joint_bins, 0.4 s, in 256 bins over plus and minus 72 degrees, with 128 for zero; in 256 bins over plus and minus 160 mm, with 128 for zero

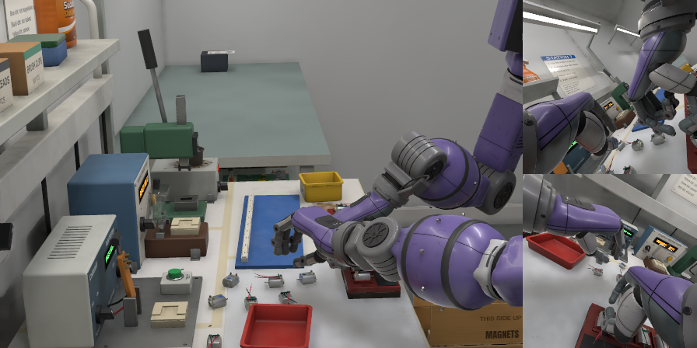R joints 40 12 -48 121 -10 -91 54, 423 15 35, 4 13 -99, 100 -6 3, 1, tips 18 35 107, 18 59 108, 6 44 74, -10 40 66. L joints 55 51 -58 108 0 -2 46, 512 56 84, 48 -48 -73, -47 57 -68, 10, tips 15 -34 124, 21 -59 126, 4 -59 125, -12 -60 122. Torso joints 404. Base. Camera 491 1248 570, 6 -96 -28, -100 -5 -3

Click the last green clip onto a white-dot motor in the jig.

108 106 149 128 113 136 97 17 128 124 129 127 131 128 128 128 128 128 128 128 128 128 128 128 128 128 128 27 128 128 128 128 128 128 128 128 128 128 128 128 128 128 128 128
